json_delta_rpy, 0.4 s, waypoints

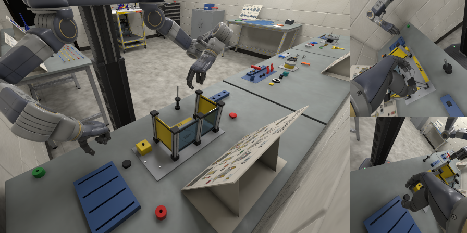R 411 -273 132, -1 0 -100, -49 87 0, 38, tips 15 20 124, 24 74 126, 6 73 125, -10 40 66, -22 39 60. L 404 218 208, 0 0 -100, 2 100 0, 51, tips 15 -14 124, 24 -79 125, 6 -80 125, -10 -41 62, -21 -39 56. Base. Camera 875 -306 568, -60 50 -63, 64 77 0

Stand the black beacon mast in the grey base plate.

{"right": {"position": {"x": -0.7, "y": 0.1, "z": 0.3}, "thumb": {"thumb_x": 0.7, "thumb_y": -0.7, "thumb_z": 0.0}, "index": {"index_x": 0.0, "index_y": 0.6, "index_z": 0.0}, "middle": {"middle_x": 0.0, "middle_y": 0.2, "middle_z": 0.0}, "ring": {"ring_x": 0.0, "ring_y": 0.1, "ring_z": -0.4}, "little": {"little_x": 0.8, "little_y": -0.2, "little_z": -0.4}}, "left": {"position": {"x": -88.0, "y": -7.7, "z": 0.7}, "rotation": {"roll": 0.1, "pitch": -0.1, "yaw": -10.7}, "grip": 0.54, "thumb": {"thumb_x": 0.1, "thumb_y": 0.1, "thumb_z": 0.5}, "index": {"index_x": 0.0, "index_y": -0.5, "index_z": 1.0}, "middle": {"middle_x": 0.0, "middle_y": -0.2, "middle_z": 0.0}, "ring": {"ring_x": 0.0, "ring_y": 0.2, "ring_z": 2.7}, "little": {"little_x": -0.4, "little_y": -0.2, "little_z": 3.0}}}
